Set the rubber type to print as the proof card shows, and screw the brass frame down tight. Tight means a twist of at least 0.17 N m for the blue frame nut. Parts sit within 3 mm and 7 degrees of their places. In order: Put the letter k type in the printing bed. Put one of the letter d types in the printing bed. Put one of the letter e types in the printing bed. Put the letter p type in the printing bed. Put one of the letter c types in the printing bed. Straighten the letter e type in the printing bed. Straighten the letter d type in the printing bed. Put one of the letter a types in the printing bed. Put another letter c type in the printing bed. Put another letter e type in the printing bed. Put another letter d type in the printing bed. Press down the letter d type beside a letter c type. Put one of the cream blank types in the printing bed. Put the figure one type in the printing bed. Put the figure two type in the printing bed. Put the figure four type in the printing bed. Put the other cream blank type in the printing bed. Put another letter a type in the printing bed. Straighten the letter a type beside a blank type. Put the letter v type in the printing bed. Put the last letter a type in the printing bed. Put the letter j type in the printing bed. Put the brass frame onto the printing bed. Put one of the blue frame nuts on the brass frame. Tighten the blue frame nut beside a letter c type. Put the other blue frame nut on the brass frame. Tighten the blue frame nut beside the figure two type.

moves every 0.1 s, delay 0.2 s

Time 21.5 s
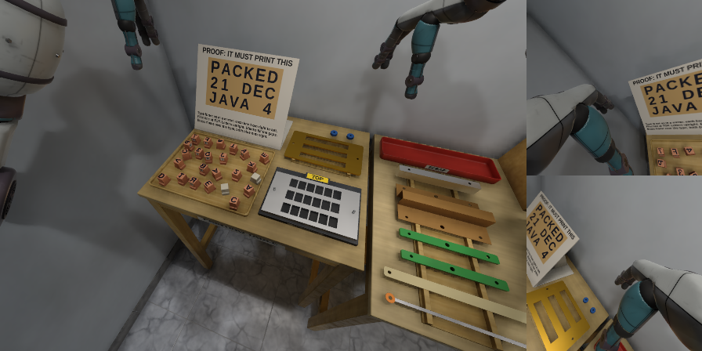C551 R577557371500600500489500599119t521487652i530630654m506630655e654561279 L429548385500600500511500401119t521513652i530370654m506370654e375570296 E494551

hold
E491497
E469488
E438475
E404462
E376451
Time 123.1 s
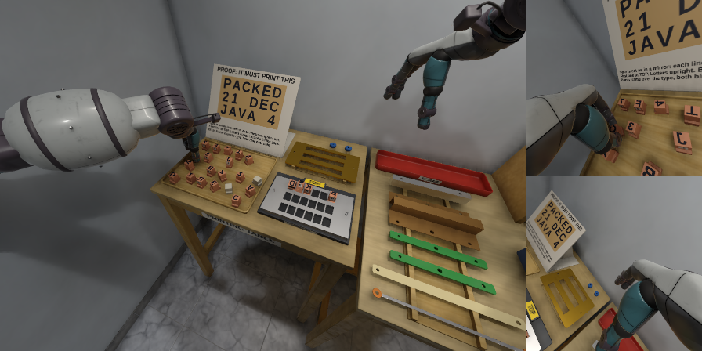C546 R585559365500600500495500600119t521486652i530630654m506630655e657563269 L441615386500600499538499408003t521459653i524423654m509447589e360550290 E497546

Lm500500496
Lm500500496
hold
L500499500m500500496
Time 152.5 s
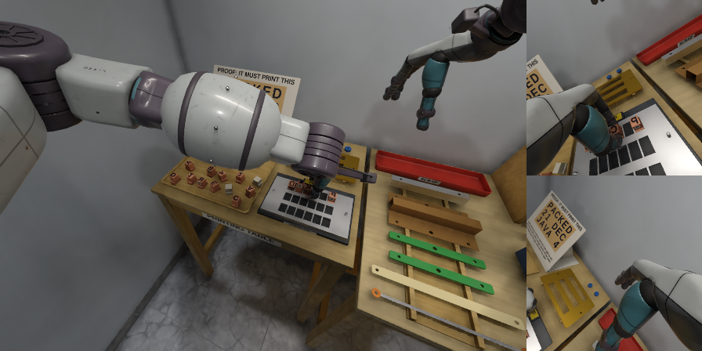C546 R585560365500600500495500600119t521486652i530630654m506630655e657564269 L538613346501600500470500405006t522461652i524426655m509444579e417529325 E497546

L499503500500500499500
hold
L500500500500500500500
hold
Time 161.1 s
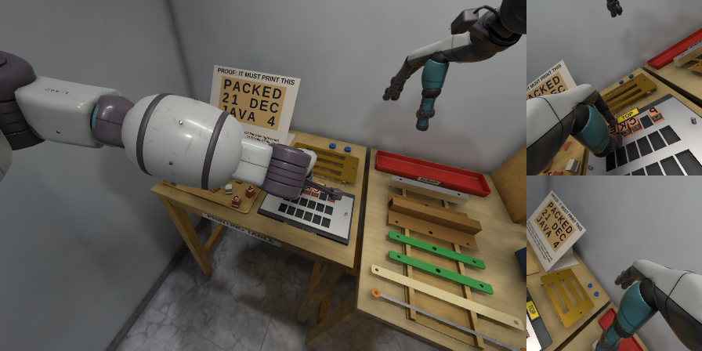C546 R585560365500600500495500600119t521486652i530630654m506630655e657563269 L527613350508598518468520407006t521462652i524426654m509444578e402534320 E497546

hold
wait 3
L500499501
L500498500t501494499i501506499
Lt500498500i500502500
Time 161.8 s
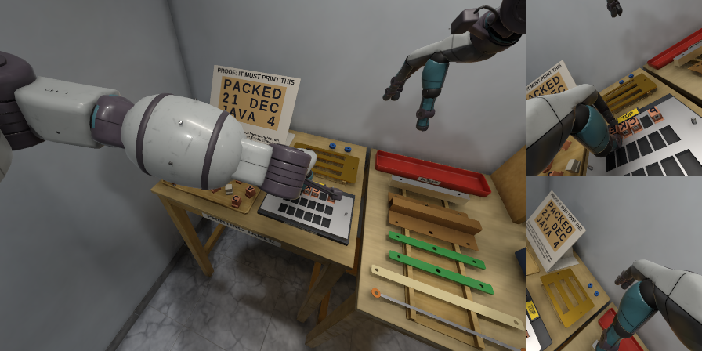C546 R585560365500600500495500600119t521486652i530630654m506630655e657563269 L527613350508598518468520407006t521462652i524426654m509444578e402534320 E497546

Lt500500499i500499500
Lt500501500
hold
Lt500501500i500499500
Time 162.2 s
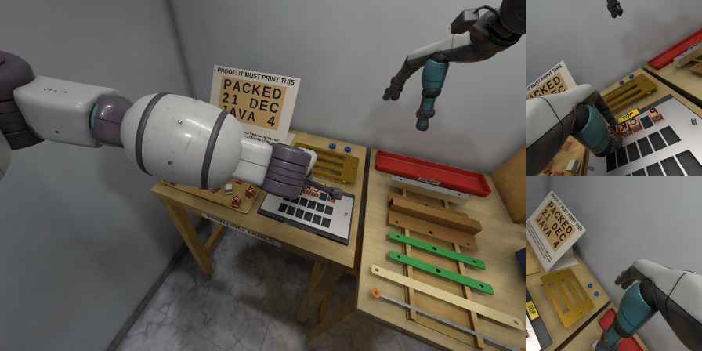C546 R585560365500600500495500600119t521486652i530630654m506630655e657563269 L527612350508598518468520407008t521463653i524425655m509444578e402534320 E497546

Lt500503500i499497500
Li499497500
Li499496500m500500502
Li499496500m500504505
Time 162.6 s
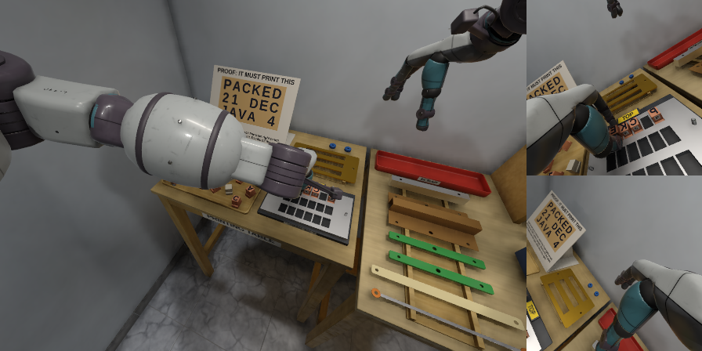C546 R585560365500600500495500600119t521486652i530630654m506630655e657563269 L527612350508598518468520407010t521465653i524423654m509444578e402534320 E497546

Lm500501509
Li500498500m500500505
Lm500500503
Li500499500m500500503
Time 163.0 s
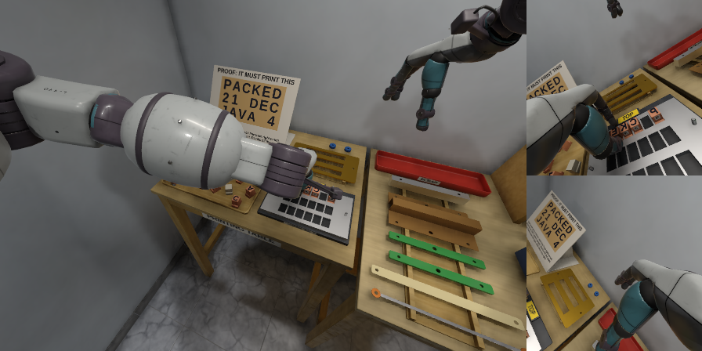C546 R585560365500600500495500600119t521486652i530630654m506630655e657563269 L527612350508598518468520407013t521466653i523418655m509447584e402534320 E497546

hold
Lm500500503
L500498500m500500503
L500496500
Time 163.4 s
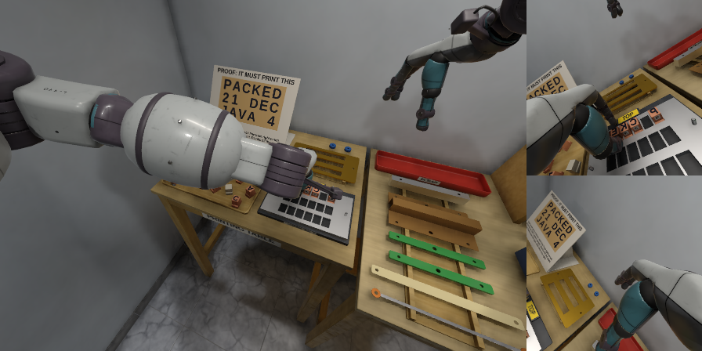C546 R585560365500600500495500600119t521486652i530630654m506630655e657563269 L527612350508598518468520407015t521467653i523417655m509446589e402534320 E497546

L499490500m500499502
L498485500499500501500m499499502
L493483501497500502500
L488488502495500502500e489483494
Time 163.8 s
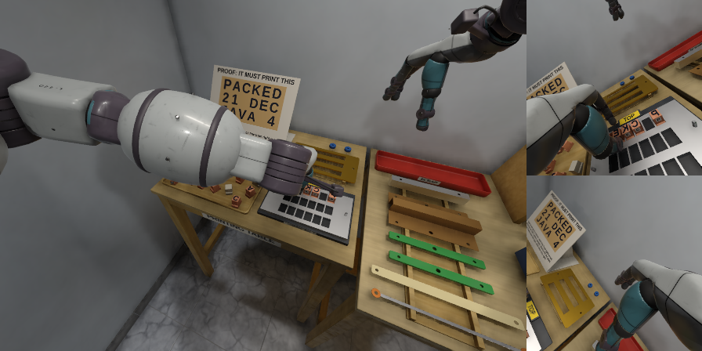C546 R585560365500600500495500600119t521486652i530630654m506630655e657563268 L527609350508598518468520407015t521467653i523417655m509446592e401533320 E497546

Re500500500 L486498504495500502500
L488508505496500501500
L493517503497500501500e496507499
L498516503
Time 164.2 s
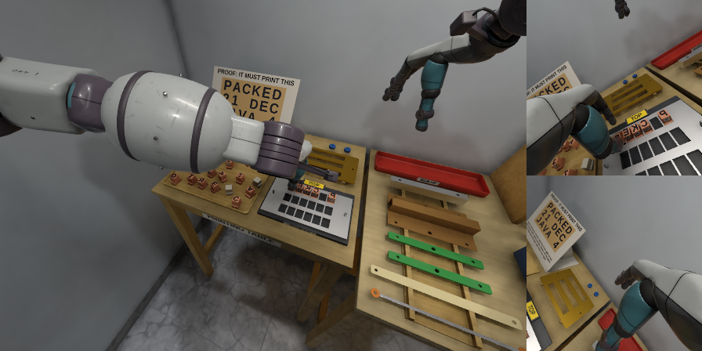C546 R585560365500600500495500600119t521486652i530630654m506630655e657563268 L522607351505599512468513406015t521467653i523417655m508446593e398528318 E497546

L501513500
L501507500
hold
hold
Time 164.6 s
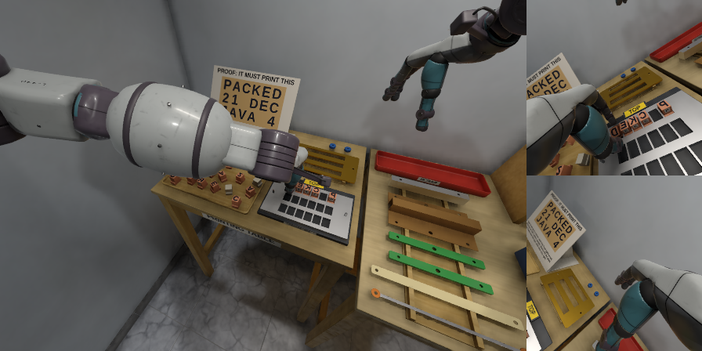C546 R585560365500600500495500600119t521486652i530630654m506630655e657564268 L521612352505599511467512406015t521467653i523417655m508446593e397531318 E497546

L500500500
hold
Li500501500
Lt500497500i500504500
hold
Lt500497500i500504500
Lt500497501i500499500
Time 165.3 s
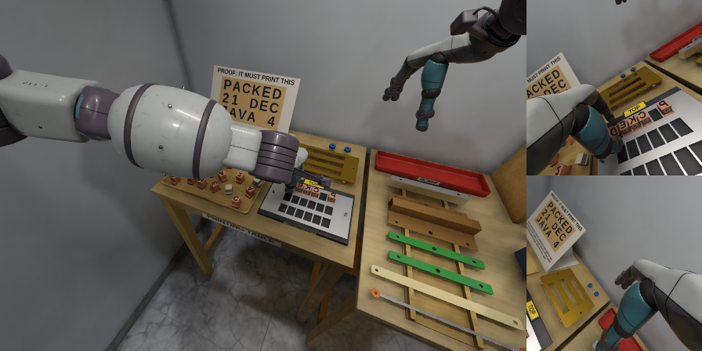C546 R585560365500600500495500600119t521486652i530630654m506630655e657564268 L521613352505599511468512406013t521465653i523419655m508446593e397532318 E497546

Lt500501501i500501500
Lt501498499i501505499m500500499
Lt501495498i501508498m501500496
Lt501496499i501505499
Lt500495499i500505499m500500496
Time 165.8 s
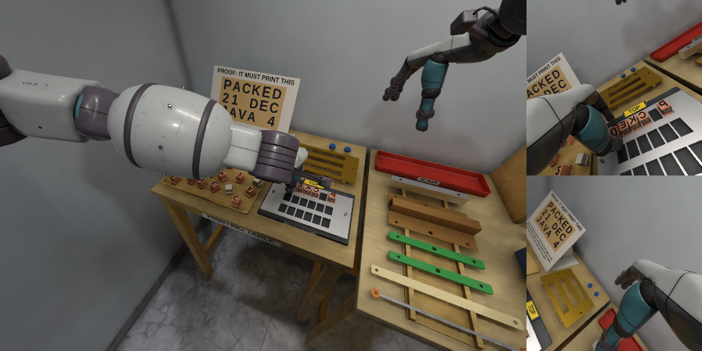C546 R585560365500600500495500600119t521486652i530630654m506630655e657564268 L521613352505599511468512406011t521464653i523420655m508446593e397532318 E497546

Lt500495499i500506499m500500496
Lt500494499i501507499m500500496
Lt501493498i501508498m500500496
Lt501491498i501509497m500500496
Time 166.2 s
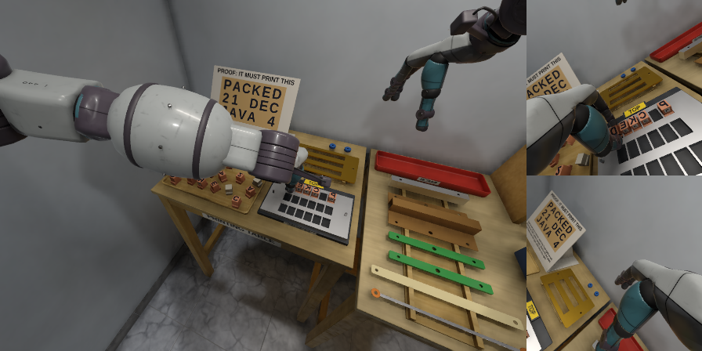C546 R585560365500600500495500600119t521486652i530630654m506630655e657564268 L521612352505599511468512406007t521462653i524423654m509446587e397532318 E497546

L499501499t501491498m500500496
L499501498m500500497
L500500499495500502500m500499497
L501500502491500504500
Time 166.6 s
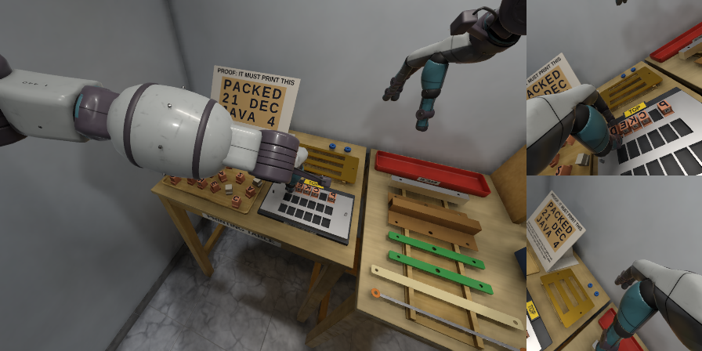C546 R585560365500600500495500600119t521486652i530630654m506630655e657564268 L521612352505599511468512406006t521461652i524424654m509445582e397532318 E497546

L502499504489500505500e511485504
L502499504488500505500
L502500504488500505500
L502499504488500505500
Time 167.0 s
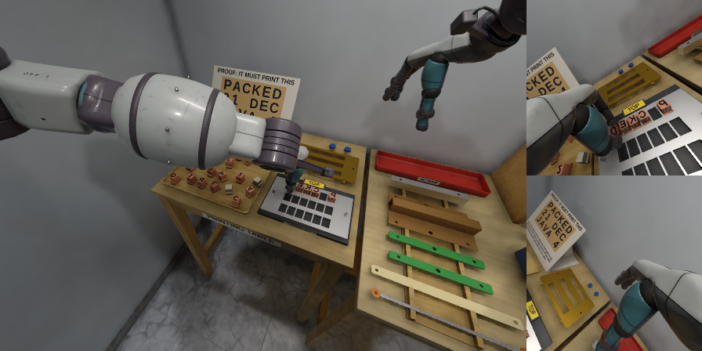C546 R585560365500600500495500600119t521486652i530630654m506630655e657563269 L521612352500600501467501406006t522461653i524424654m509444579e400528319 E497546

L502499504489500505500
L501499504489500504500e513494504
L501500503
L501501501498500501500
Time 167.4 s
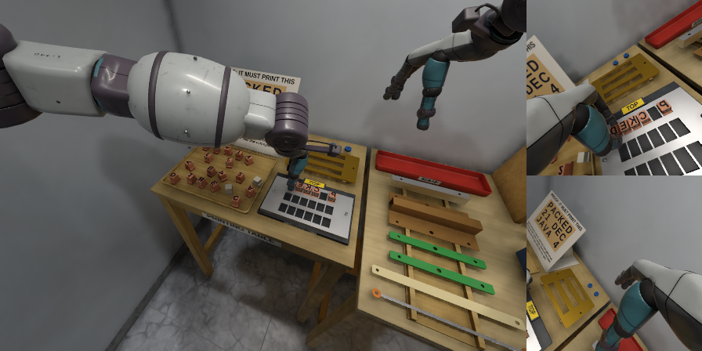C546 R585559365500600500495500600119t521486652i530630654m506630655e657563269 L522612352493598483468482407006t522461653i524424654m509444579e405524321 E497546

hold
L499502500
hold
L500501500
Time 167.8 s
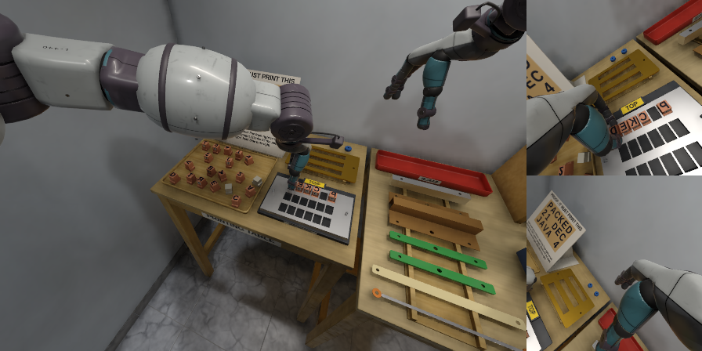C546 R585559365500600500495500600119t521486652i530630654m506630655e657563269 L522611353491597478468476408006t522461653i524424654m509444579e407523321 E497546

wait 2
L500500500
L500499500t501494499i501507499
Lt500498500i500502500
Lt500501500i500500499
Li500499500
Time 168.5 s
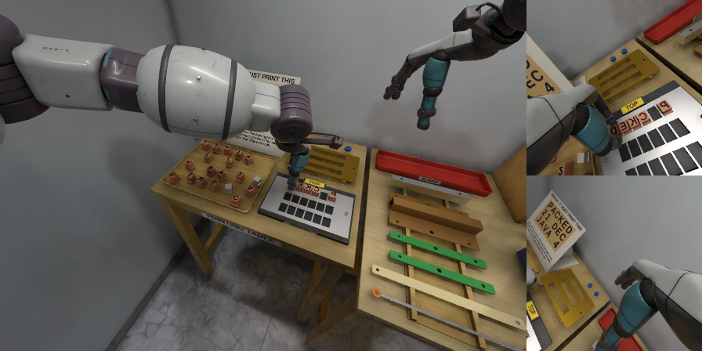C546 R585559365500600500495500600119t521486652i530630654m506630655e657563269 L522612353491597478468476408006t521461653i524424654m509444579e407523321 E497546

Lt500501500i500499500
Li500499500
Lt500503500i499497500
hold
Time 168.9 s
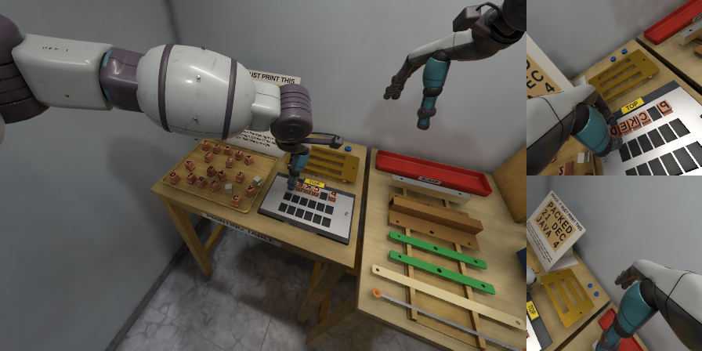C546 R585559365500600500495500600119t521486652i530630654m506630655e657563269 L522611353491597478468476408009t521462653i524422655m509444579e407523321 E497546

hold
Li500498500
hold
hold
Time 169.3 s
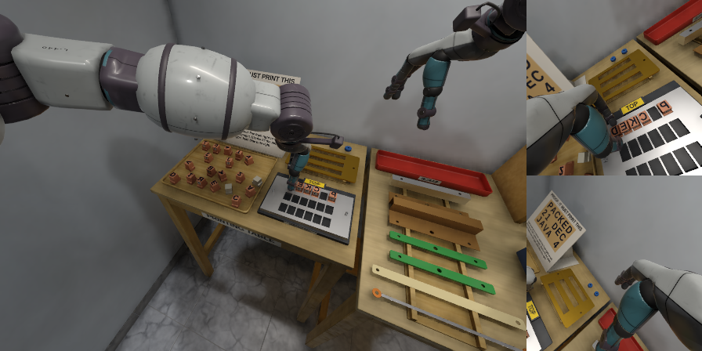C546 R585559365500600500495500600119t521486652i530630654m506630655e657563269 L522611353491597478468476408013t521465653i523420654m509444579e407523321 E497546

hold
Li500498500
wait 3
L500500500i499499500
L500498500
L500493501i499500500
L500488502t500501500m500501504
L499484504500501500500t500502500i500499500m500501508
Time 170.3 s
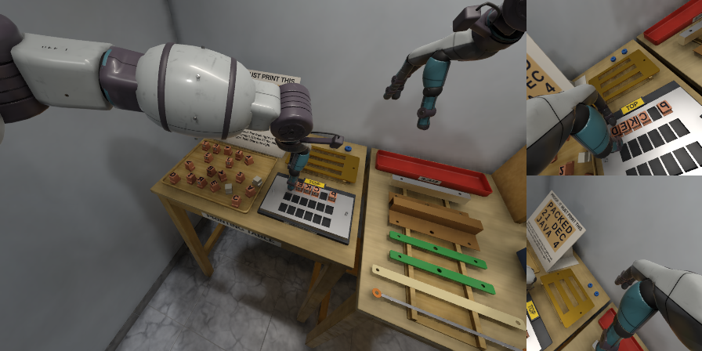C546 R585559365500600500495500600119t521486652i530630654m506630655e657563269 L522611353491597478468476408014t521465653i523418654m509444579e407523321 E497546

L497482506500502499500m500502509
L491485511501505498500m500502505e487492494
L484489516502508497500m500501504
L475494522504511496500m500499504
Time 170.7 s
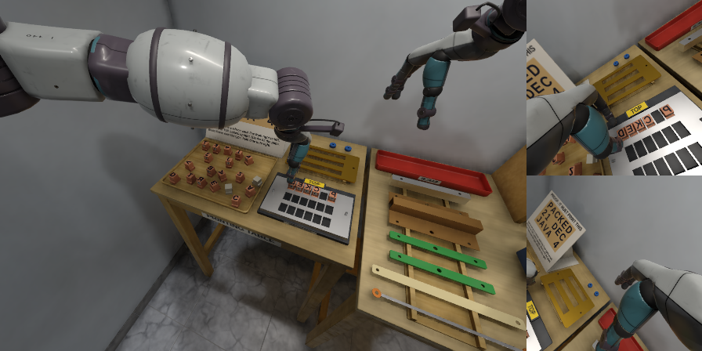C546 R585559365500600500495500600119t521486652i530630654m506630655e657563269 L521604355491597478466476409015t521467653i523417654m509447588e406521320 E497546

L469498526505514495500i500500501
L465500528505515495500e462510482
L464500529505515495500m499499501
L465501528505515495500
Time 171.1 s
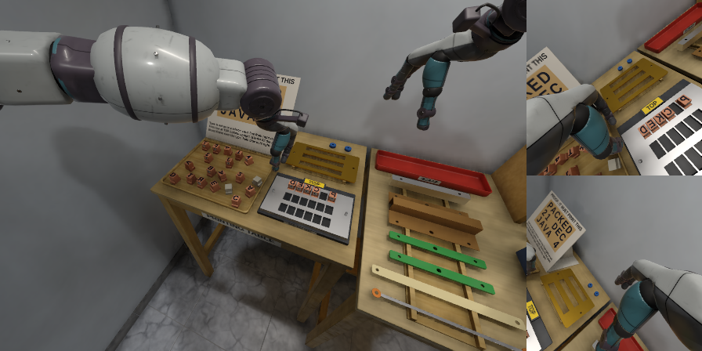C546 R585559365500600500495500600119t521486652i530630654m506630655e657563269 L510602365493599485449484415015t521467653i523416655m509446592e394522316 E497546

L466503527505516495500m500500501
L468503527505515496500e477512486
L472505524505513497500
L479508518504510498500
